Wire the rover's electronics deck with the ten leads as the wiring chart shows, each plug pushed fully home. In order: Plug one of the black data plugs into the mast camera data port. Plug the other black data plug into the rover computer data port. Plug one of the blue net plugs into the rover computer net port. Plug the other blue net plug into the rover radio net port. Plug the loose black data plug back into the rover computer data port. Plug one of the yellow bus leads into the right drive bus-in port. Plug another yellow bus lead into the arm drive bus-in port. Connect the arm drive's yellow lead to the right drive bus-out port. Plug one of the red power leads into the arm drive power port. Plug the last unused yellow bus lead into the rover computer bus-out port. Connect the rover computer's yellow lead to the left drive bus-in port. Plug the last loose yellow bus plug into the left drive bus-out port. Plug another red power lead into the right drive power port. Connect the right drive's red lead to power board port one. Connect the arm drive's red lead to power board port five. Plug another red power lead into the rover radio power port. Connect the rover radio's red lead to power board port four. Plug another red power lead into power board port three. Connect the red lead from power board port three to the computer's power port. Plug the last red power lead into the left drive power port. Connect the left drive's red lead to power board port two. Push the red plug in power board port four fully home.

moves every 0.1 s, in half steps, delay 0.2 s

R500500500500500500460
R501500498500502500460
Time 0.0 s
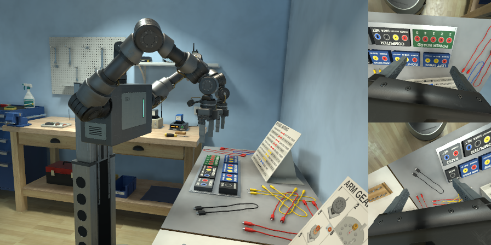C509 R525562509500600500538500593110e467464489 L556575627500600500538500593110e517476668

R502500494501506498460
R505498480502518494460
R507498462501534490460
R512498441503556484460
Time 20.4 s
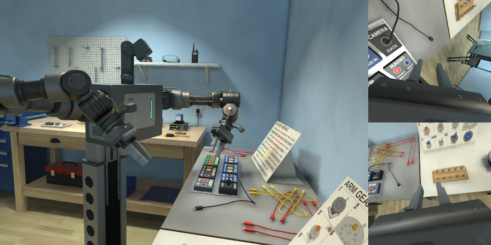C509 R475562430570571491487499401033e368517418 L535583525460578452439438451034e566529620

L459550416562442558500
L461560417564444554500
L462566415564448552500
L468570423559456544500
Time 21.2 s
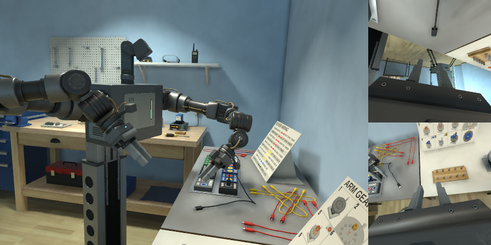C509 R475562429570571491487500401033e368517418 L520602493432568473527489404034e555544573

L501528498502496501500
hold
hold
hold
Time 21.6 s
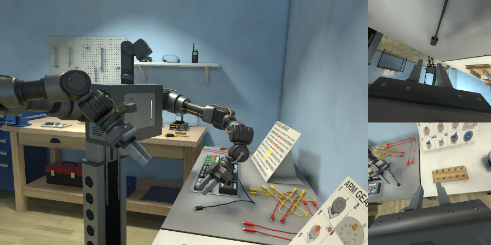C509 R475562430570571491488500401033e368517418 L519612490430567475534500406034e551549567

L498510499500498500500
L496524499500496500500
L496542499500494500500
L497552497
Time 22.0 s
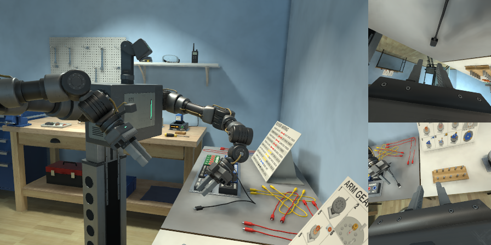C509 R475562429570571491488500401033e368517418 L519612490430567474534500406034e551549567

L499556497
L498552499
L499540502
L499528502
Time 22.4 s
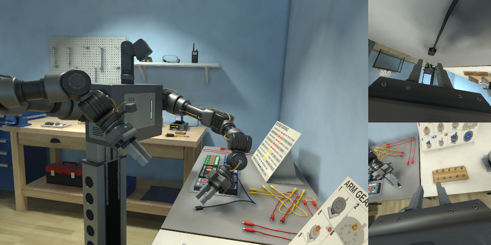C509 R475562430570571491487500401033e368517418 L518621490431567473537500407034e549555567

L500512500
hold
hold
L500500500
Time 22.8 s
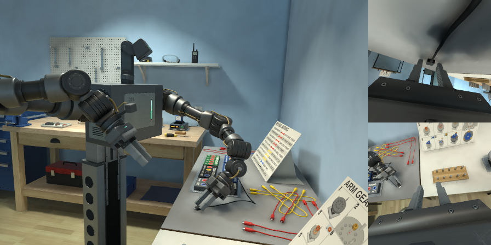C509 R475562430570571491488500401033e368517418 L518627490431567473537500407034e547558565

hold
L500500500500498500465
hold
hold
hold
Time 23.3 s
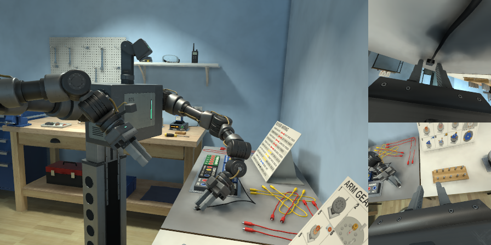C509 R475562429570571491488500401033e368517418 L518627490431567472537500407025e547558565

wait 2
L499492502
L499480502
L499454502
L501426504500502500500
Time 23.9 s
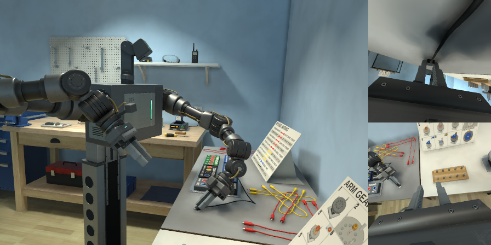C509 R475562429570571491488500401033e368517418 L518627490431567472538500407016e548558566

L502412511497504497500
L504420520489508494500
L505424535481514489500e540464563
L507416551469522481500
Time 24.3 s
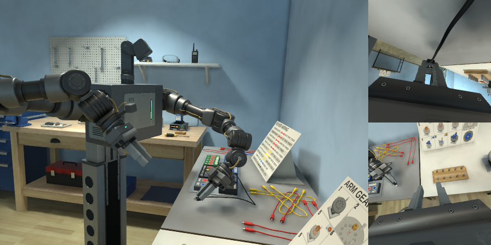C509 R475562429570571491488500401033e368517418 L518615491432568472537499407016e551553569

L514400570459530471500
L519390585453536465500
L524390595451540459500
L525396604448546456500
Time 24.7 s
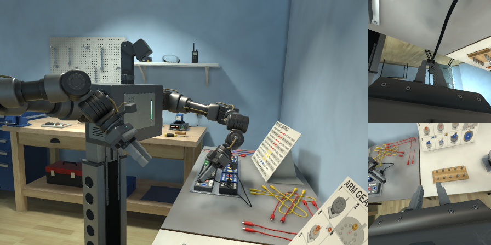C509 R475562429570571491488500401033e368517418 L520599499437570468523478405016e560545584

L524408614445552451500
L523420622443556444500
L523444629443558438500
L526474632445562434500
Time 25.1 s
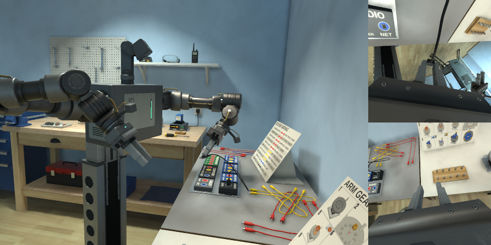C509 R475562429570571491488500401033e368517418 L524580518448575459486446417016e566533609

L525508634448562431500e464498670
L524542638453562428500e449514677
L521568633457560430500
L522586624462556432500
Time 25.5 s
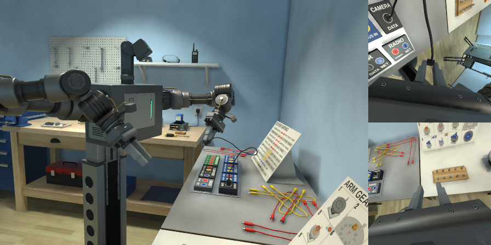C509 R475562430570571491488500401033e368517418 L529573543463577449434439455016e563528639

L522596607467550436500
L522602595474544440500
L516604576479536450500
L510604556485528463500
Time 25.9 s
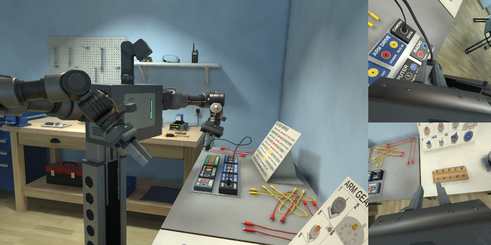C509 R475562430570571491488500401033e368517418 L533588566478576439404471498016e549535670

L506596536491518476500
L504580518496508486500
L502558505
L500532500
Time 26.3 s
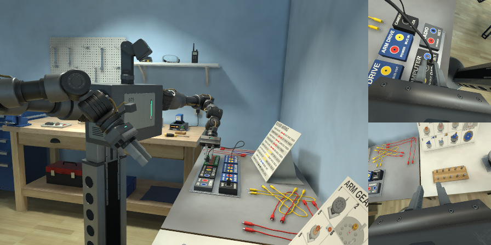C509 R475562430570571491488500401033e368517418 L535607578485574435402497519016e537540683

L501512498
hold
hold
hold
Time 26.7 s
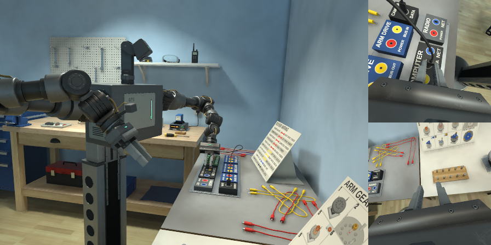C509 R475562429570571491488500401033e368517418 L536615579487574435402500520016e537542683

hold
hold
hold
hold
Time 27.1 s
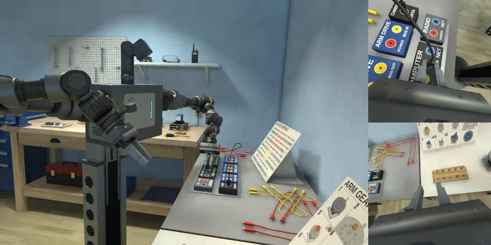C509 R475562430570571491488500401033e368517418 L535616579487574435402500520016e538542683

L501500496498502499500
L503502492
L503506492
L502508494
L501510498
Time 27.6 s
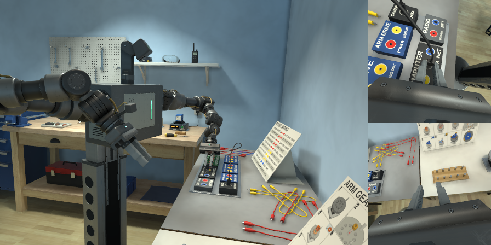C509 R475562430570571491488500401033e368517418 L536616578486574434402500521016e538543682

L500512500
L500512500
L500514500
L500514500
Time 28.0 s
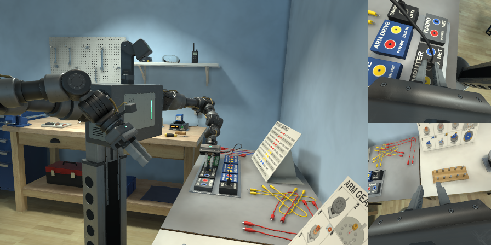C509 R475562430570571491488500401033e368517418 L536618578486574434402500521016e539544681

L500520500
L499522497
L499522497
L499522497
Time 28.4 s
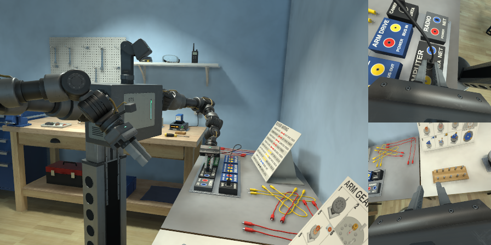C509 R475562430570571491488500401033e368517418 L536619578486574434402501521016e538545681

L501526498
L501500498502500501500
hold
hold
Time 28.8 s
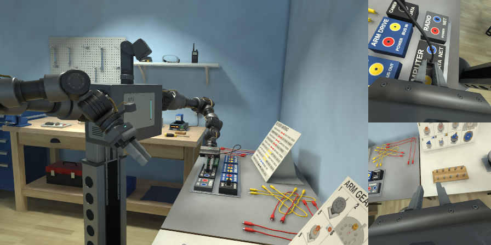C509 R475562430570571491488499401033e368517418 L536620578486572432402501521016e538545682

hold
hold
hold
L499502497502500501515
